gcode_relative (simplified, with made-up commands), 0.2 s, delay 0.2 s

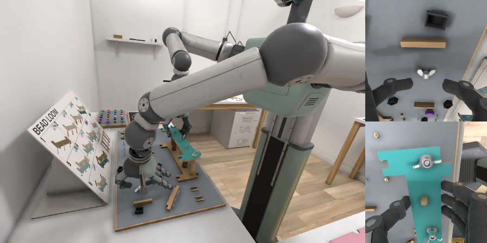R 406 -182 111, 0 0 -100, -100 8 0, 45, tips 0 -32 145, 23 31 147, 0 31 147, -23 31 147. L 617 10 38, -6 -30 -95, 98 -18 0, 42, tips 0 33 130, 23 -98 133, 0 -26 130, -23 -100 132. Camera 720 466 456, -43 -82 -37, -90 43 9

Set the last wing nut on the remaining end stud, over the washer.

T1 G91 G1 X0.0 Y0.0 Z0.0 A0.0 B0.0 C0.0 S41.7
T2 G91 G1 X-0.5 Y0.1 Z0.2 A-0.1 B0.3 C-0.4 S36.0
T2 M100 (thumb) 0.0 -2.2 -0.7
T2 M100 (index) 0.0 1.8 1.6
T2 M100 (middle) 0.0 -1.6 0.2
T2 M100 (ring) 0.0 1.7 1.5
